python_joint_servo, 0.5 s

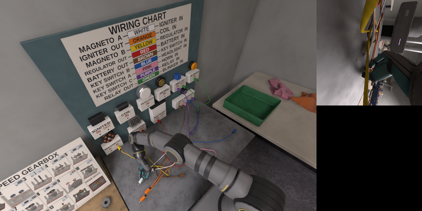R joints -11 83 3 45 27 100 150, 434 200 12, -24 67 -70, -94 -34 0, 2, tips 13 28 104, 14 49 105, 5 37 61. Torso joints 596. Base. Camera 124 252 800, 60 -40 -69, -62 -78 -8
arm.servo_j([-0.200, 1.445, 0.058, 0.783, 0.470, 1.746, 2.623])
arm.gripper.move(0.002)
arm.move_thumb(0.013, 0.028, 0.104)
arm.move_index(0.014, 0.049, 0.105)
arm.move_middle(0.005, 0.037, 0.061)
torso.move(0.596)
base.move(0.000, 0.000, 0.000)

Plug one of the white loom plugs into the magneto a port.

arm.servo_j([-0.165, 1.190, 0.069, 1.065, 0.539, 1.686, 2.680])
arm.gripper.move(0.000)
arm.move_thumb(0.016, 0.052, 0.094)
arm.move_index(0.018, 0.025, 0.094)
arm.move_middle(0.005, 0.037, 0.056)
